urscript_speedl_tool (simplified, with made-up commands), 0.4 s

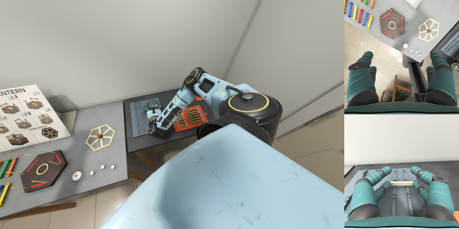R -120 580 456, -20 24 95, 98 0 21, 37, tips 19 -28 130, 19 25 130, -19 33 131, -19 -32 131. L -520 252 77, 0 100 0, 69 0 73, 112, tips 19 66 131, 19 -66 131, -19 -66 131, -19 66 131. Base. Head -47 57. Camera 1432, 0 84 55, 100 0 0

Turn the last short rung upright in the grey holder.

right: speedl(in_tool([-0.014, 0.001, 0.004, 0.00, 0.00, 0.00]), a=5)
right: rq_move(172)
right: set_thumb([0.000, 0.000, 0.000])
right: set_index([0.000, 0.000, 0.000])
right: set_middle([0.000, 0.000, 0.000])
right: set_ring([0.000, 0.000, 0.000])
left: speedl(in_tool([0.000, 0.000, 0.000, 0.00, 0.00, 0.00]), a=5)
left: rq_move(0)
left: set_thumb([0.000, 0.000, 0.000])
left: set_index([0.000, 0.000, 0.000])
left: set_middle([0.000, 0.000, 0.000])
left: set_ring([0.000, 0.000, 0.000])
set_base([0.000, 0.000, 0.000])
set_head([0.00, 0.00])
